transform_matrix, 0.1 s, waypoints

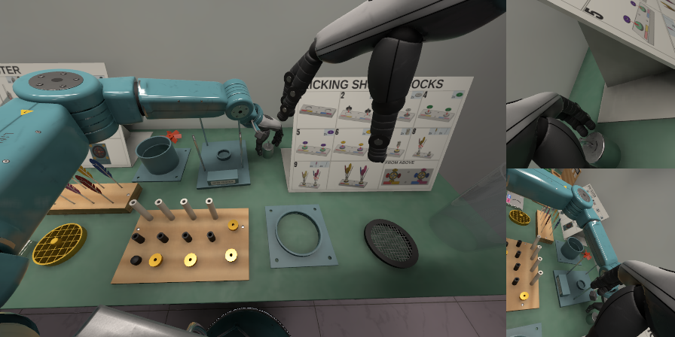R 396 -35 303, 0 0 -100, 52 85 0, 96, tips 15 -12 123, 21 106 124, 4 106 125. L 643 54 40, 0 0 -100, -80 60 0, 59, tips 15 -10 124, 21 -84 125, 4 -84 125. Base. Head 12 49. Camera 214 16 424, 64 13 -76, 21 -98 0
right matrix: -0.852 0.523 0.003 0.396 0.523 0.852 -0.003 -0.035 -0.004 -0.001 -1.000 0.303; gripper: 0.096; thumb: 0.015 -0.012 0.123; index: 0.021 0.106 0.124; middle: 0.004 0.106 0.125
left matrix: -0.601 -0.799 0.001 0.643 -0.799 0.601 -0.001 0.054 0.000 -0.001 -1.000 0.040; gripper: 0.059; thumb: 0.015 -0.010 0.124; index: 0.021 -0.084 0.125; middle: 0.004 -0.084 0.125
base: 0.000 0.000 0.000
head: 0.207 0.858

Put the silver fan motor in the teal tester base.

right matrix: -0.846 0.533 0.003 0.397 0.533 0.846 -0.002 -0.035 -0.004 0.000 -1.000 0.304
left matrix: -0.590 -0.807 0.005 0.644 -0.807 0.590 -0.001 0.054 -0.002 -0.004 -1.000 0.040; gripper: 0.048; thumb: 0.015 -0.015 0.124; index: 0.021 -0.078 0.125; middle: 0.004 -0.078 0.125
